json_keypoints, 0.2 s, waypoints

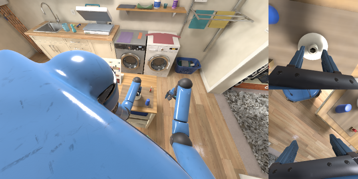R 525 92 238, 0 0 -100, 0 100 0, 94. L 440 414 50, 0 0 -100, -60 80 0, 50. Base. Camera 78 53 886, 38 42 -83, 74 -67 0
{"right": {"points": [524.1, 91.5, 358.1, 524.5, 34.8, 238.0, 524.5, 148.8, 238.3]}, "left": {"points": [440.0, 413.2, 169.8, 419.0, 441.8, 49.9, 460.9, 385.6, 49.6]}, "base": [0.0, 0.0, 0.000]}

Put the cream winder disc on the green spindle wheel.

{"right": {"points": [524.4, 91.6, 358.0, 524.8, 34.9, 237.8, 524.8, 148.9, 238.2]}, "left": {"points": [440.1, 413.4, 167.0, 419.1, 441.9, 47.1, 461.0, 385.8, 46.9]}}
